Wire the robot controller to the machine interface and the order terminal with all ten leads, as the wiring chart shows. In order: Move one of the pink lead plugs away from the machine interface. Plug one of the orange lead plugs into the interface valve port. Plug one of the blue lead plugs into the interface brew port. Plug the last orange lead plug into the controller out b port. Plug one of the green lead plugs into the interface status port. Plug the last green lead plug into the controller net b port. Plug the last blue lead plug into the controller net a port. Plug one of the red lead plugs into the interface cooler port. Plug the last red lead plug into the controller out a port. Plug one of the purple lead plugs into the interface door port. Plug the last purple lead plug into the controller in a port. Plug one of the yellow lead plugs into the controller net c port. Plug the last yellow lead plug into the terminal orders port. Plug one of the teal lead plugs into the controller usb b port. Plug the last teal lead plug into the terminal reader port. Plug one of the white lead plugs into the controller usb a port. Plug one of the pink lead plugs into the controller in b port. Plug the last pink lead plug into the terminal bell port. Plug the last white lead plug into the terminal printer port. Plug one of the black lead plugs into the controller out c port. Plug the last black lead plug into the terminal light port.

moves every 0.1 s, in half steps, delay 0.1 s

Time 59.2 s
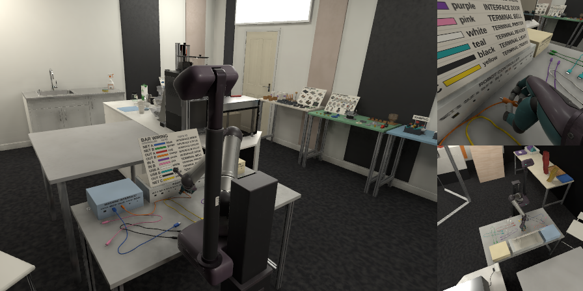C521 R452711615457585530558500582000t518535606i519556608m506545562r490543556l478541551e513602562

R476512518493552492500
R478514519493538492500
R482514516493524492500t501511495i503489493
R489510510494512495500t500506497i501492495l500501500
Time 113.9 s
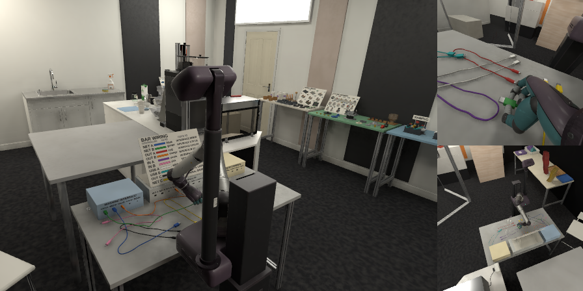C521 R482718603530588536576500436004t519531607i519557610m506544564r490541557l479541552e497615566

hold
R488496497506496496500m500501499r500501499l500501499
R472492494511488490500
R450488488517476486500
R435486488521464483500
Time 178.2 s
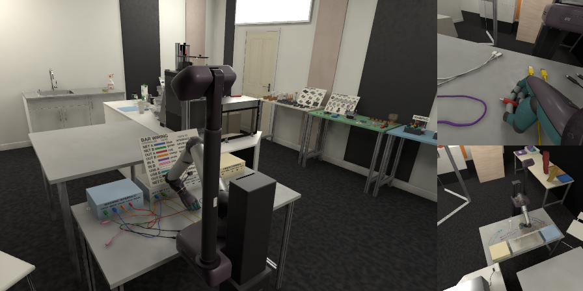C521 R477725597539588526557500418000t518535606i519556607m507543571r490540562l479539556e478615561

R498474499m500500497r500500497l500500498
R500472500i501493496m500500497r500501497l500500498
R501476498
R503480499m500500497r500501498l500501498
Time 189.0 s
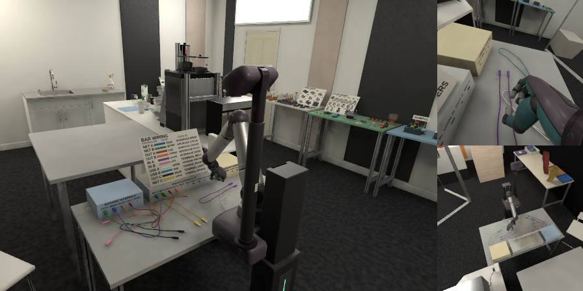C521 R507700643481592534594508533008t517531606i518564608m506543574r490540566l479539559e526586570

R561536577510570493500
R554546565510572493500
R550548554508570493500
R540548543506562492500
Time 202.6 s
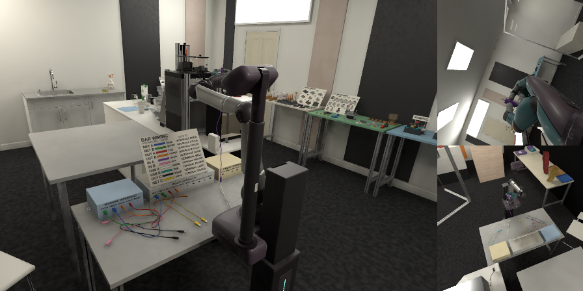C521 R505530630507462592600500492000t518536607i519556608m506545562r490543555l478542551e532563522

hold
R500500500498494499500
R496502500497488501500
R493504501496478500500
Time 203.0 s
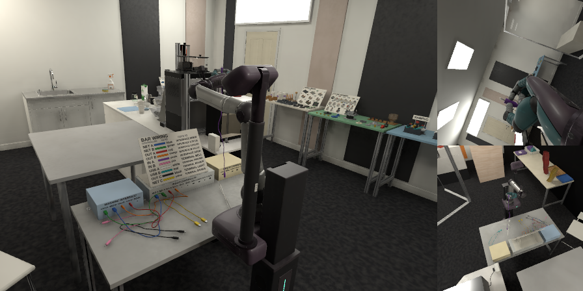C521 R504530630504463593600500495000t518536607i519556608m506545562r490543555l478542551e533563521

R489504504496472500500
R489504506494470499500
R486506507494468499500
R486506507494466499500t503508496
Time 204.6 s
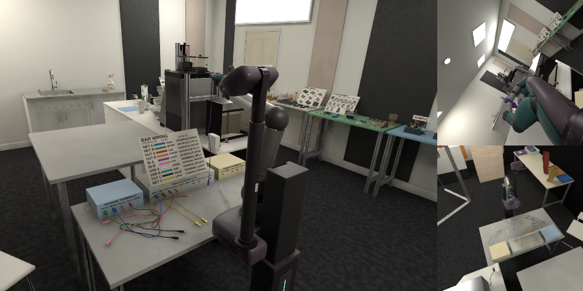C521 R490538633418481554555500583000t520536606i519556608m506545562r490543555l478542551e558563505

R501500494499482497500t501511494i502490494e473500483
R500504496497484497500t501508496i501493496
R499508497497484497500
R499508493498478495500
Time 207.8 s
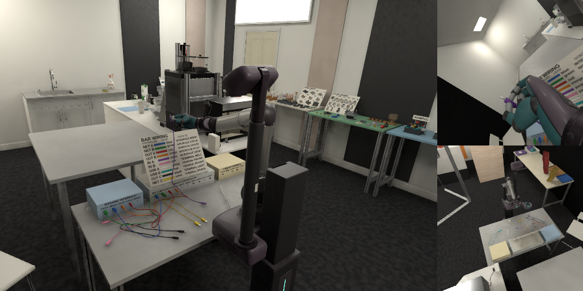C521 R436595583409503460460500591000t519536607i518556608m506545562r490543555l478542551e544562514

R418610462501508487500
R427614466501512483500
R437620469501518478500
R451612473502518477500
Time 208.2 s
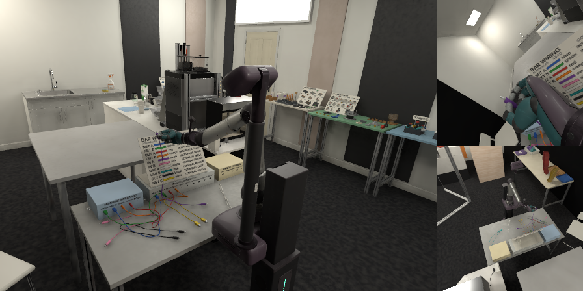C521 R422616576407513466466503594000t519536607i518556608m506545562r490543555l478542551e535563520

R470582479500514480500
R487550490500510487500
R496532494500508491500t501513492i503487491
R498528495499508493500t500508495i502491494e481502493
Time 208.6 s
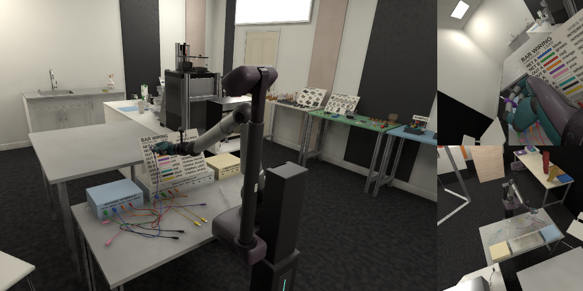C521 R417629574406522473473506596000t519536606i518556608m506545562r490543555l478542551e530564521

R496528494499508493500t500507496i502492495
R494530493499508493500
R496530494499506493500
R496532494499506493500e465508475
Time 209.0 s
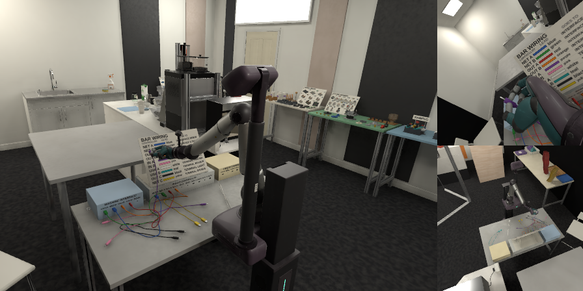C521 R416635573406526477478507597000t519536606i519556608m506545562r490543555l478542551e526564520

R495534496500508491500e448512450
R493540490499508488500e434518428
R494544493499510488500e431524422
R496546494499512488500e431532422
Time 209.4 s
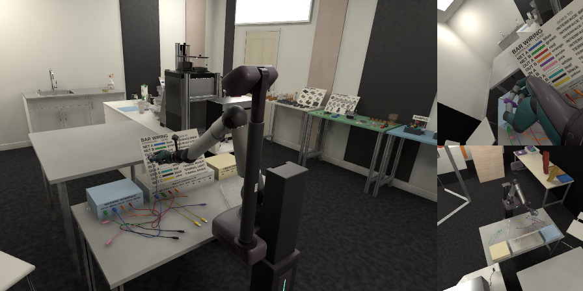C521 R414642572407532481483510598000t519536606i520556608m506545562r490543555l478542551e516567510

R496548494499512488500e433536425
R496552494498514486500e436540429
R495582496494520480500e419558418
R495616497489526471500e402582411
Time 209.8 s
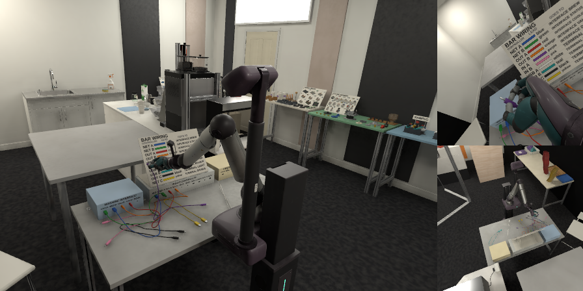C521 R413653571409541488493513599000t519536606i520556608m506545562r490543555l478542551e504574497

R491642496486532465500e396600415
R489650495485536462500t501510495i501491494e408598437
R488648497482538463500t501511494i501489493e422580477
R485644500481540465500t501513493i502488492e435554527
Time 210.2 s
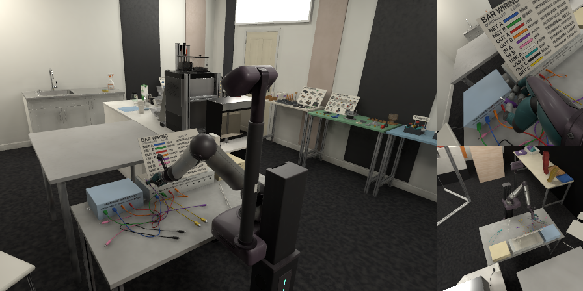C521 R411681571420560501517521596000t519536606i520556608m506545562r490543555l478542551e487591485

R479630508481544469500t502515492i502486491e444530578
R474616512480546471500t502516491i501485490e449518615
R467594520483546475500t502517490i504484489e453522630
R460576524484546477500e455536631
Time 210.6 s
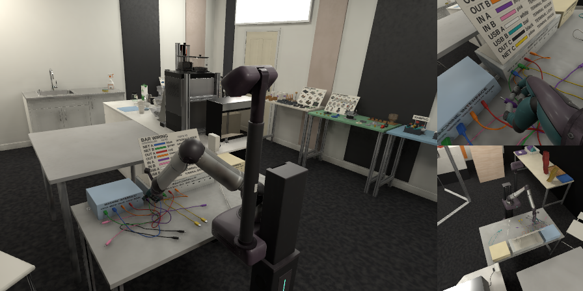C521 R407704574434574514547525585000t518536606i519556608m506545562r490543555l478542551e476597501

R461560526483542479500t502516491i503485490e461546627
R465550528482536481500t502513493i503488492e468552617
R473538525483522483500t502514492i503486491e477548597
R479526521486510487500t501511494i502489493e485540575
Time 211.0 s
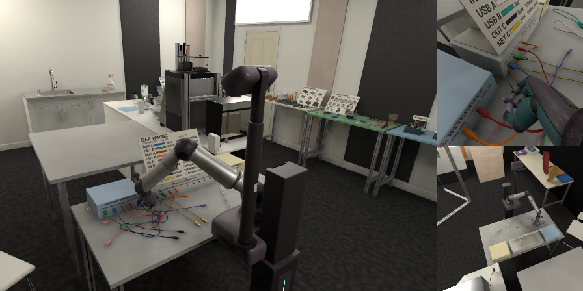C521 R400714579448583520567526569000t519536606i518556608m506545562r490543555l478542551e470605522

R490514513t501509495i502491495
Rt501508496i502492496
R502500501498500499500
Ri501492495
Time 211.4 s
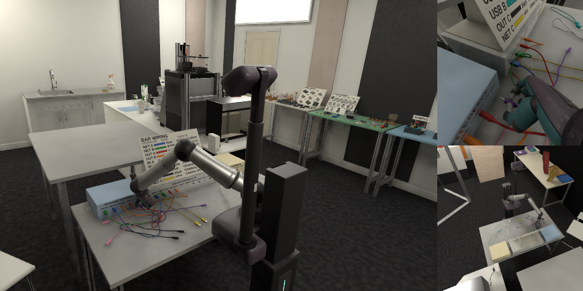C521 R399716580451585517569526567000t519536606i520556609m506545562r490543555l478542551e469608527

hold
hold
hold
hold
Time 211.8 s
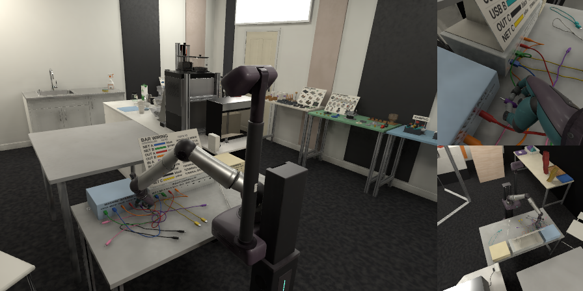C521 R399716580451586517569526567000t519536607i518556608m506545562r490543555l478542551e469608527

R499496502497500497500
R497494505492500494500e502508529
R495494511489502490500
R493494515488502488500e502522552
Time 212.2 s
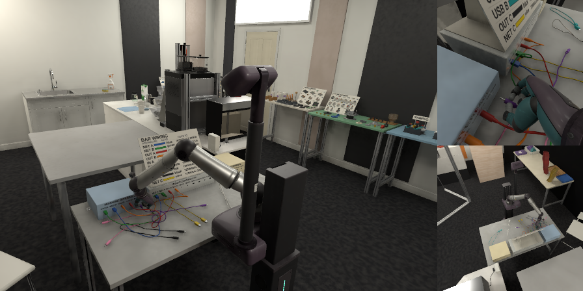C521 R398716581454588514570526566000t519536606i518556608m506545562r490543555l478542551e469609531

R491494514488502488500e500526548
R493494515491502491500e502522543
R493494515e501518531
R493496515498500499500e500516524
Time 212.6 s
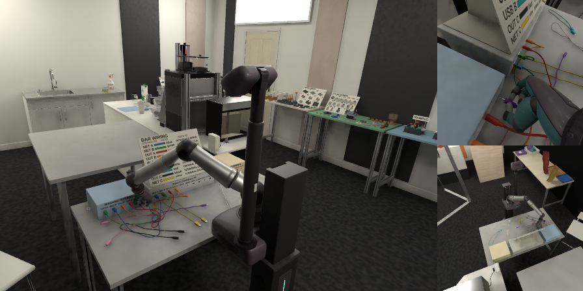C521 R397715583460591509573525564000t519536606i518557609m506545562r490543555l478542551e470613539

R493496515
R494496513
R496496509t500509495i502491494
Rt500508496i502491495
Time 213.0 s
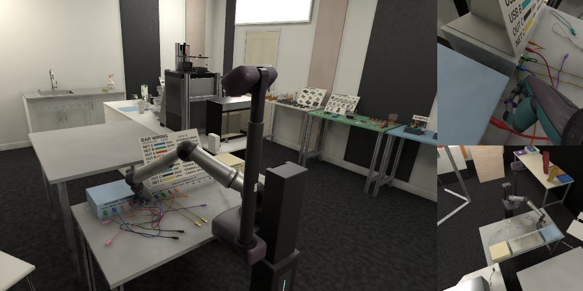C521 R395715585460591509573525564000t518536606i518557609m506545562r490543555l478542551e470614541

Rt500509495i502490493
Rt501511494i502488492
Rt502513493i503486491
Rt502517490i502483488
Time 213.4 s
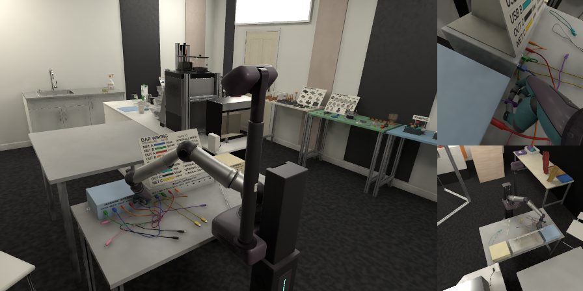C521 R395715586460591509573525563000t517536606i524557609m506545562r490543555l478542551e470614541

R495494502499502502500t504523485i500478482m500500501r500500501
R494496504500504500500t505522486i503478483
R493496506500506500500t504518489i503481487m500500499r500500499
R492496507t504516490i503483488r500500499
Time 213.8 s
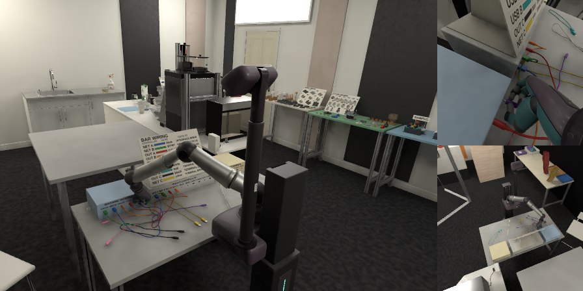C521 R394715586460591510574525562000t516536607i519557609m506545563r490543556l478542551e469616541

R492496507500504500500t505518488i504481486m500500499e499518513
R491496509499504502500t505521486i505479484e499518517
R490496511t505523484i505477482e500518515
R490496513t506524483i506476481e496516509
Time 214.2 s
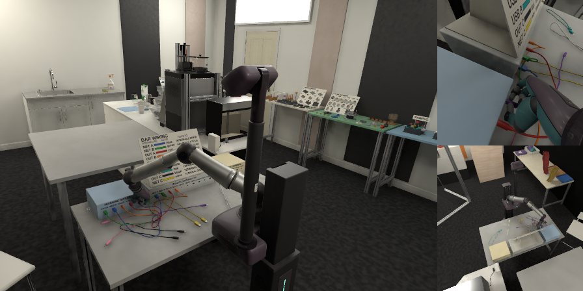C521 R393715587461591510576526560000t516536606i518557609m506545562r490543555l478542551e469618543

R490494511502500501500e496514505
R494494508
hold
hold
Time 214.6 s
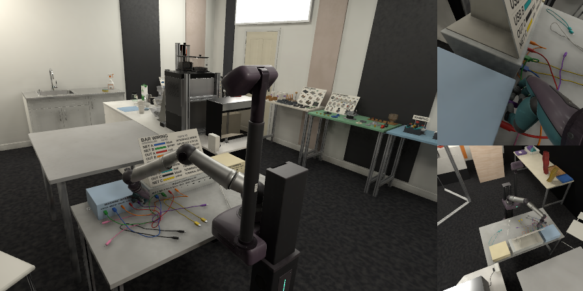C521 R393715588461592511576525560000t516536606i518557609m506545562r490543555l478542551e469619544

R505488494t503513493i503486492
R515478483t500500499i500499500
R532456469502502501500t500498500i500502500
R551434457502508501500t499495500i500504499
R579428462503520499500t500494501i499507499m500499503r500499502l500499501
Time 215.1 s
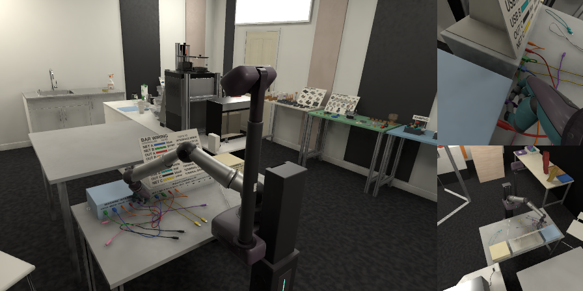C521 R395711585460591512576526559001t516536606i518558609m506545562r490543555l478542551e472610542

R600438474503534497500t501496500i499505499m500499506r500496503l501497503
R615456489505550494500i500502499r500499505l500499504e534440478
R615470498508562493500m500500506r500499504l500499503
R611486507509570491500t501500500m500500506r500500507l501499506e514484502
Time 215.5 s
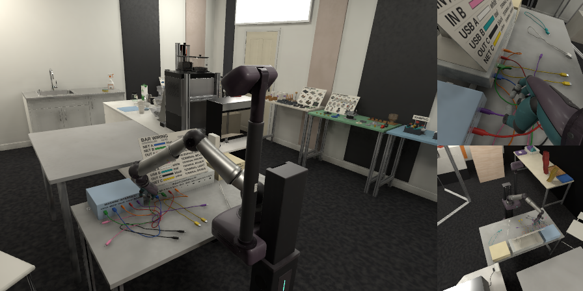C521 R413700581466591523588523542008t517531606i518564608m506544567r490541559l478540554e479598538

R605494516507572490500m500500506r500499505e511498525
R602502523505572489500m500500502r500500504e512508545
R598506526505572489500m500500502e514514555
R595508524505572489500r500500501e519522568
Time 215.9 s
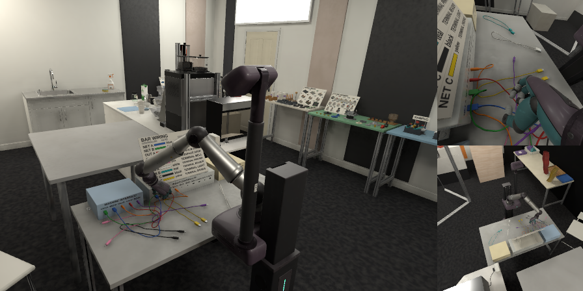C521 R432699585484591538599517501008t517531606i518564608m506544573r490540565l479539559e482597544

R588508523503572488500e525526575
R586508524501570489500e528530581
R586512529501570489500e532530579
R588518530499570488500e536534579
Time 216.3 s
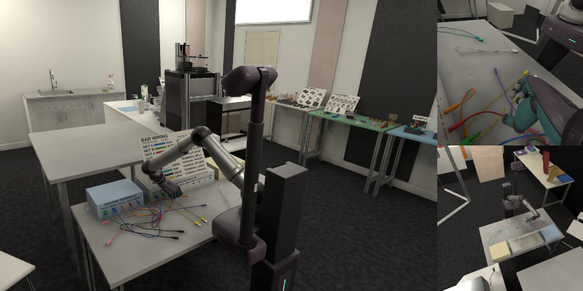C521 R448701589508591541590511459008t517531606i518564608m506544574r490540566l479539559e487602558

R588522530499570488500e540538580
R588532530496570489500e552546588
R588540530496568489500e563554593
R580546526495562491500e563556587
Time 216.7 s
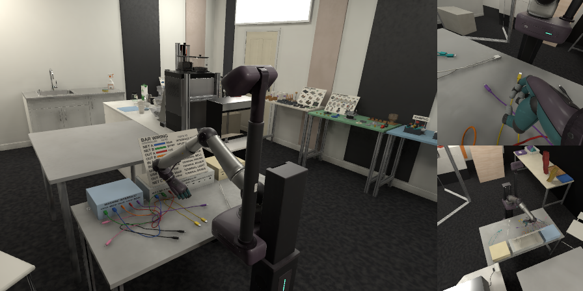C521 R465706595531590532565505424008t517531606i518564608m506544574r490540566l479539559e495609573

R569548523496552494500e560554574
R552544515496540494500e545548554
R537536511497528497500e534542540
R520522505e520526523
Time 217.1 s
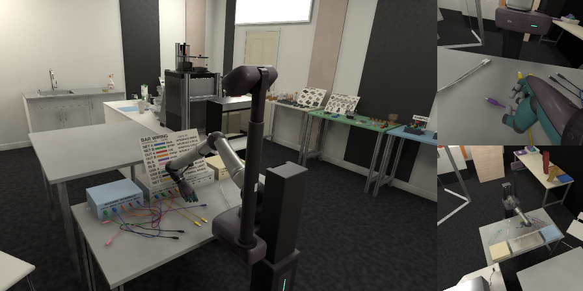C521 R477714598543588518539500408008t517531606i518564608m506544574r490540566l479539559e504617584

hold
hold
hold
R515502505500500500500t500497500i500503500
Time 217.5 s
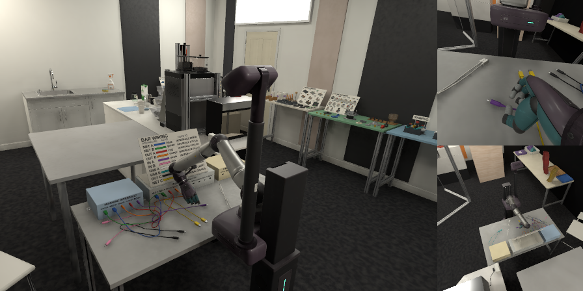C521 R478716598544588516535500406008t517531606i518564608m506544574r490540566l479539559e506619585

R529506509
R546512515500502500500
R552518515
R542530513
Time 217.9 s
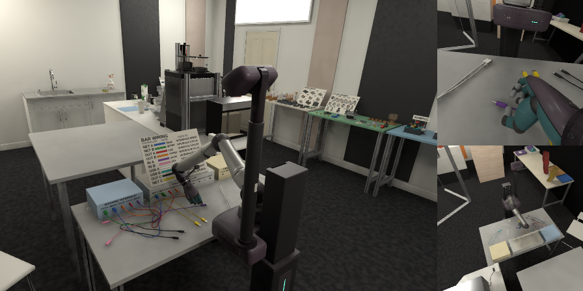C521 R485718601544588516534500406012t517528606i518566608m506544574r490540566l479539559e509618587

R525540507
R513538501
R504528500e504524511
Re505516509
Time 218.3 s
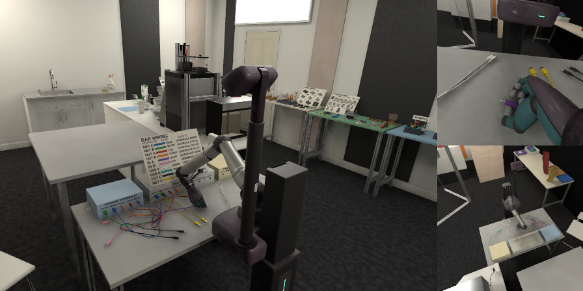C521 R488725602544588516534500406012t517528606i518566608m506544574r490540566l479539559e510622589

hold
hold
hold
hold
hold
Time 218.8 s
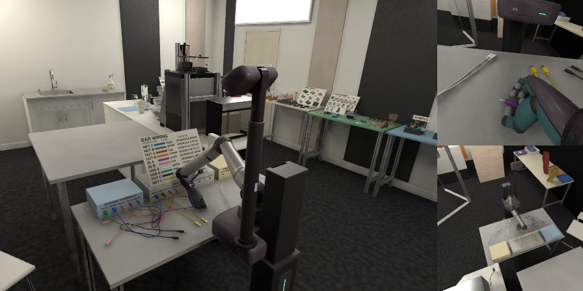C521 R488725602544588516534500406012t517528606i518566608m506544574r490540566l479539559e511623590

R501502498t500505500i500494500
hold
hold
R502502501i501494500
hold
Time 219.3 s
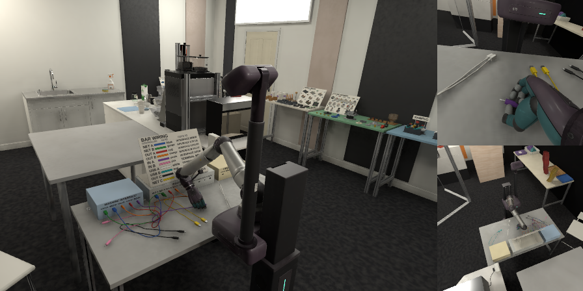C521 R488726602544588516534500406005t518533606i518561608m506544574r490540566l479539559e511623590

Rt500501500i501495500
R503502499t500498500i500499499
Rt500505497i501493496m500500499r500500499l500501499
Rt501513493i502487492m500500497r500500497l500500498
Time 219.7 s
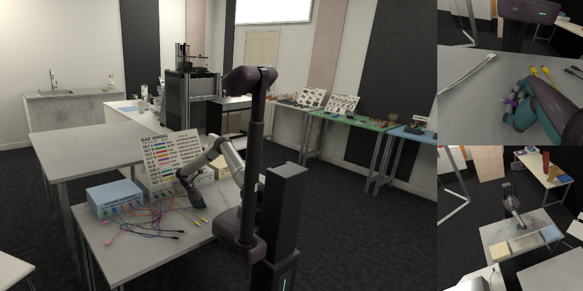C521 R488726602544588516534500406003t518533606i519557608m506544574r490540566l479539559e511623590

Rt502518491i503483490m500500497l501500497
R501498498t501515492i502486491m500500497r500500497l501500497
R501492498t501516491i502484490m500500497r500500497
R501484498t502516492i503485491m500500497r500500497l500500498
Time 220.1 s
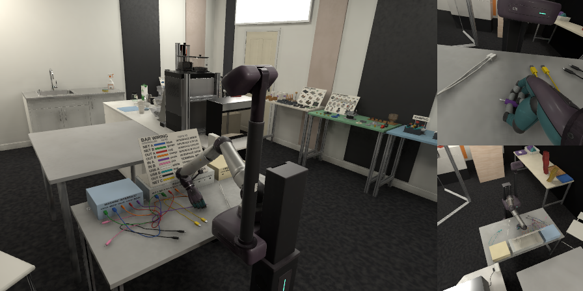C521 R488726602544588516534500406000t518535606i520555608m506544570r490540562l479539556e511623590

R500476500t501511495i501489494m500500497r500500497l500500498
R502472501t501507496i501492495m500500497r500500497l500500498
R503472499i501492495m500500497l500501498
R501476498m500500497r500501497l500501498
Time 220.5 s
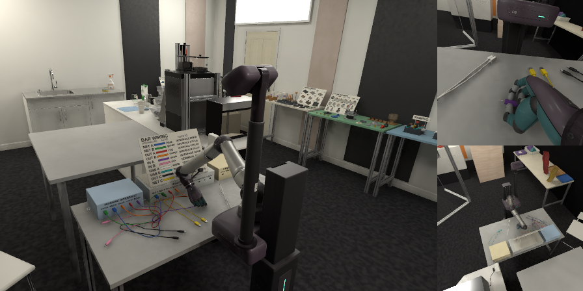C521 R487722602544588516534500406000t517534606i520555608m506544566r490540559l479539553e512620589

R501482498i501492496m500500497
hold
R501494498t501508496m500501499r499501499l500501499
R501498498
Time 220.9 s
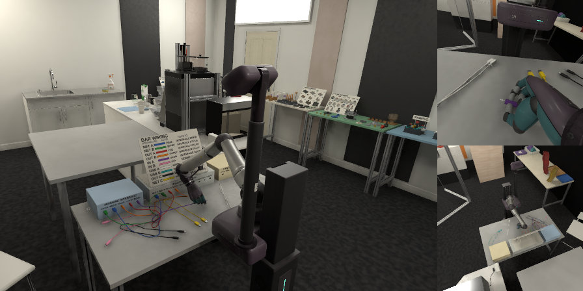C521 R487719602544588516534500406000t517534606i519555608m506544563r490541557l479540552e512619589

hold
Rr500502499l500501500
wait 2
R494494504502494496500
R488490508505486494500
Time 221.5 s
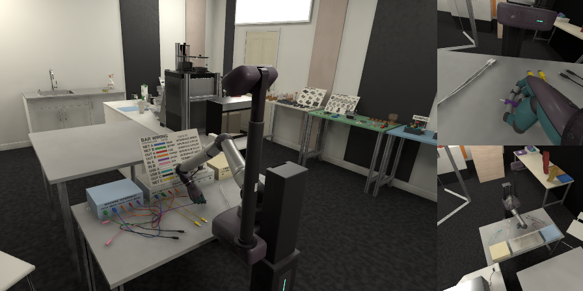C521 R487719602544588516534500406001t517534606i519555608m506545563r490543556l478542551e512619588

R476486513509472491500
R471486515510460492500
R467484520513446495500
R467484520514438498500
